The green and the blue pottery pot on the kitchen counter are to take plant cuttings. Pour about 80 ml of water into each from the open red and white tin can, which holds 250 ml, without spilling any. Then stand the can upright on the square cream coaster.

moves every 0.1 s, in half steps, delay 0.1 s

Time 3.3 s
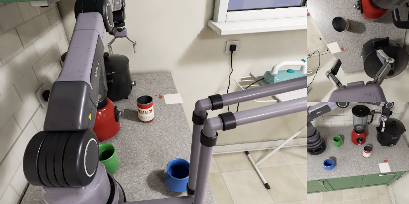C535 R464577457500600500400500491092

hold
R503504497497504503500
R508512492494512507500
R516524488488522513500
R522536481483532518500
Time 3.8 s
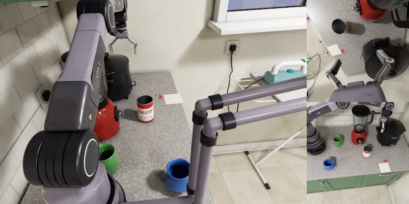C535 R465579456497600498400497497092

R529546477477542523500
R532550474473546528500
R535552472473548530500
R535552472471550529500
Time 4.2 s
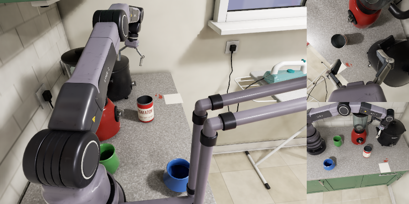C535 R471588451477596485406482529092

R534550474469550529500
R536548475471548529500
R536548475470548531500
R536550477469548531500
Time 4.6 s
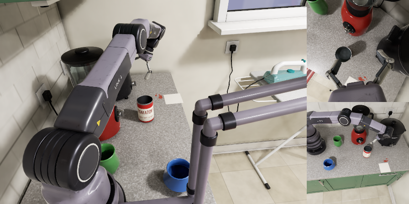C535 R478599445450584478428474564092

R536552477469548529500
R534550476469548529500
R536550475469548531500
R538550475469546531500
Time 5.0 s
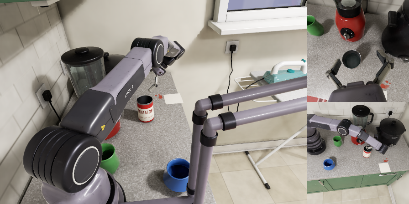C535 R485609440427566483461480590092

R535546479471542529500
R530542483474538526500
R522532488478530519500
R517522492486520513500
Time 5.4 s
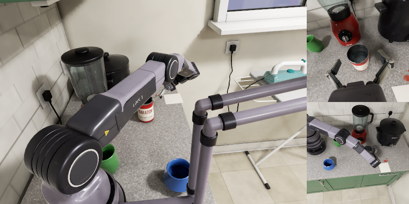C535 R492619436412547496492495600092

R509510496492512508500
hold
R501500498
hold
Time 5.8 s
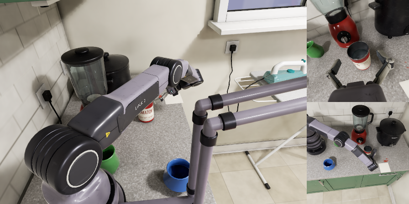C535 R493621435409542500500501600092

R500500500
R494506500
R485518500
R475532499502498499500
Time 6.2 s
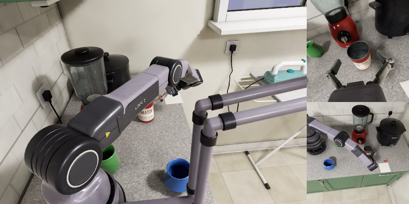C535 R492621435410543500500500600092

R465548499
R463554500
R465552500
R470542502
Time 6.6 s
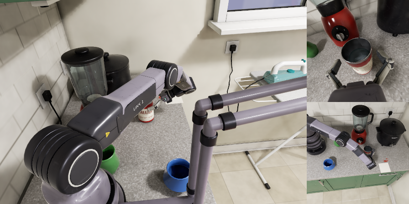C535 R485631435410543499499499600092

R477532502
R487518501
hold
hold
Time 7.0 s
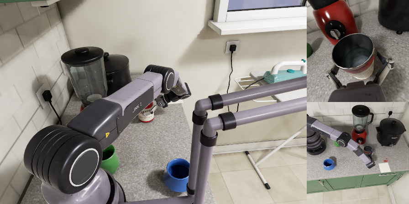C535 R481637435410543499499499600092

R500500500500500500460
R500500500500500500460
R500500500500500500460
R500500500500500500460
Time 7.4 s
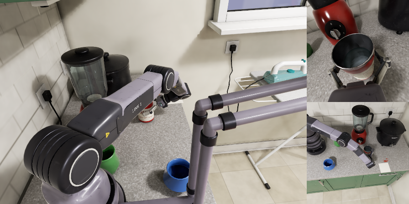C535 R481637435410543499499499600082

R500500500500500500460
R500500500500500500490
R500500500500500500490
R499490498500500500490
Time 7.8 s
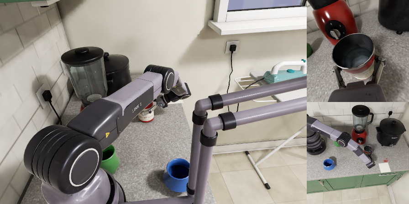C535 R481637435410543499499499600073

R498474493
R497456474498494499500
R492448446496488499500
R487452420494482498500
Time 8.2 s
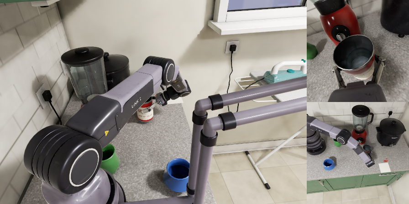C535 R481631431410543497497500600074

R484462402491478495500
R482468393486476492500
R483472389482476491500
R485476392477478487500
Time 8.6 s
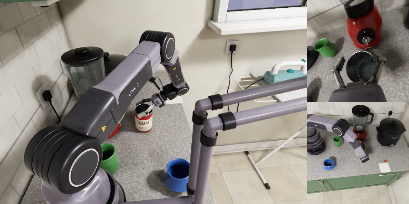C535 R477623410413546480482508598075

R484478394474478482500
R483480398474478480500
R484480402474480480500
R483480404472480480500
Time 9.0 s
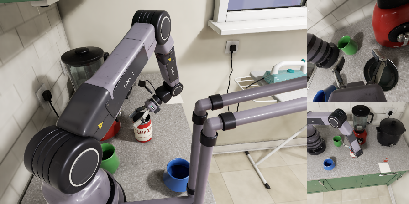C535 R474618388424551460470528591075

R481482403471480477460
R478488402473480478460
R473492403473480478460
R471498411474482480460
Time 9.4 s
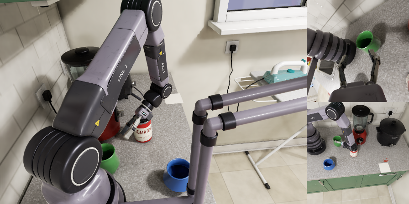C535 R470615368439551440464550579054

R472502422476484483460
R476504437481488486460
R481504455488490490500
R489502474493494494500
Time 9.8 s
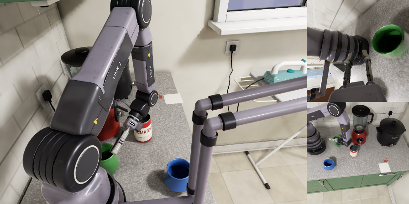C535 R464615352451547427463565566019

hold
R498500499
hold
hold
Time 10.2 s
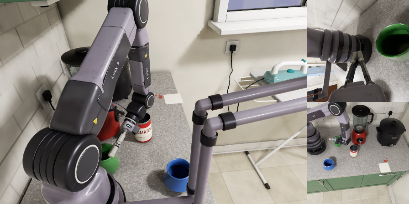C535 R463615350454547425463567564000

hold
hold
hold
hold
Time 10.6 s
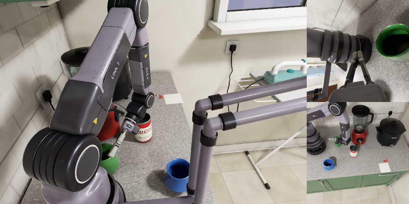C535 R463615350454547425463567564000

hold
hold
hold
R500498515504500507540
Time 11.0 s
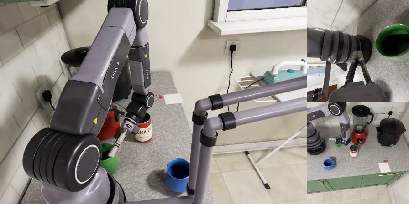C535 R463615350454547425463567564000

R503496532510500515540
R509494558518500526540
R517494580522500531540
R529494597526502534540
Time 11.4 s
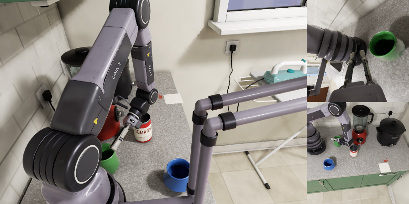C535 R465614359447547429455555570015

R541496607526508532540
R550500610527512530540
R557506607526514526540
R561514602527516522540
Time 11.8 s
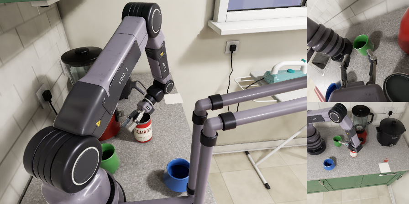C535 R473614382433546441449530581051

R562522596527518522537
R558528583524518519500
R549528568518516516500
R536524548514512510500
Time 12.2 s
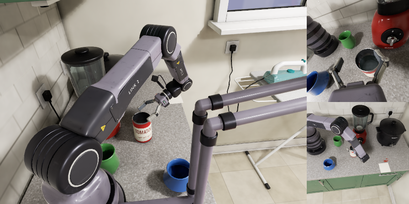C535 R486618401420544458457507590086

R525518530510510507500
R510510515
hold
R500500500
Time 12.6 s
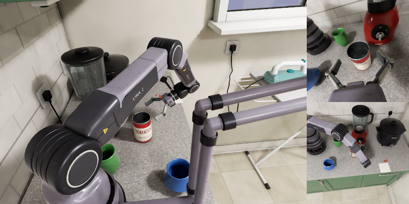C535 R490621406416542465462500592092

hold
R500502500
R492510498
R483522495
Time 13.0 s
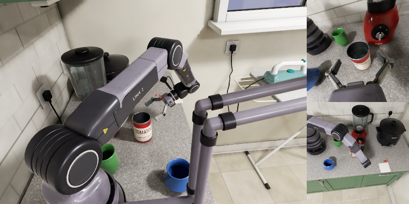C535 R490621406416542465462500592092

R474538491
R468550487
R466550486
R468546487
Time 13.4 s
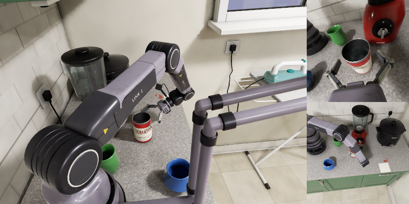C535 R484630404416542465462500592092

R476536491
R483526493
R491514495
hold
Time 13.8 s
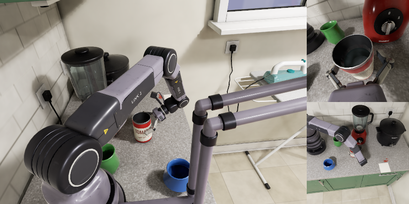C535 R480637402416542465462500592092

hold
hold
R502498501500500500460
R500500500500500500460
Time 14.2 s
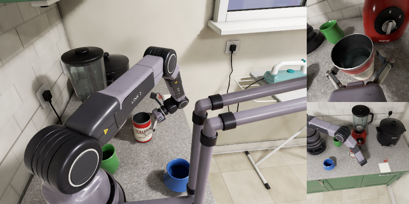C535 R479637402416542465462500592092

R500500500500500500460
R500500500500500500460
R500500500500500500460
R500500500500500500460
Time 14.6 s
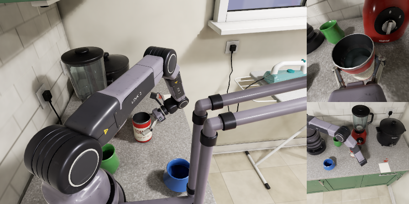C535 R479637402416542465462500592072

R500500500500500500490
R500500500500500500490
R500492500500498500490
R499478498
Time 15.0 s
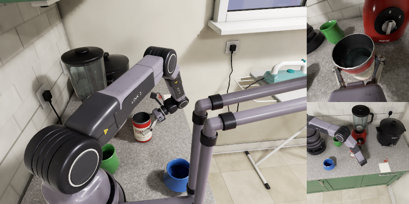C535 R479637402416542465462500592072

R499462483499498498500
R496450462497494497500
R492444440493488494500
R485448421489486489500
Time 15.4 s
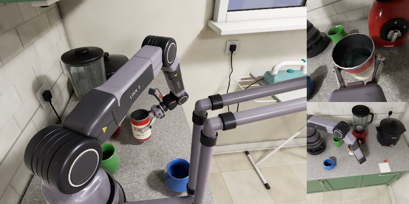C535 R479629397418543462459502591071

R481458412482486483500
R480468415477486479500
R482474424475488476500
R482478431476490475500
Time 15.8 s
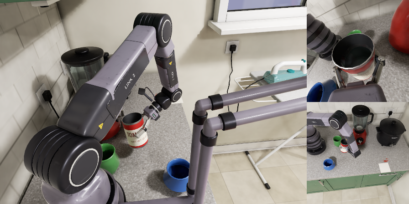C535 R475621379428547448452520585071

R483482433476492475500
R481484434474494474500
R477486433475494472500
R472488436475494472500
